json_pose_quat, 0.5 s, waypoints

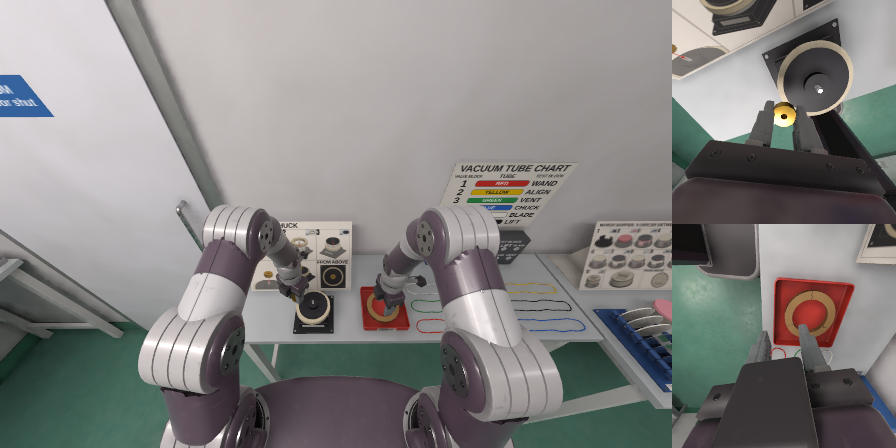R 381 -158 1010, 0 0 -100, 96 26 0, 42. L 420 144 989, 0 1 -100, -53 -85 -1, 29. Base. Camera 26 0 1713, 73 1 -69, 1 -100 0
{"right": {"position": [0.381, -0.158, 1.010], "rotation": [0.000, 0.607, 0.795, 0.001], "gripper": 0.042}, "left": {"position": [0.420, 0.144, 0.989], "rotation": [0.003, -0.961, 0.276, 0.002], "gripper": 0.029}, "base": [0.000, 0.000, 0.000]}

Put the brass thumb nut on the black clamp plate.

{"right": {"position": [0.381, -0.159, 1.011]}, "left": {"position": [0.422, 0.086, 0.982], "rotation": [-0.002, -0.961, 0.276, 0.000], "gripper": 0.019}}
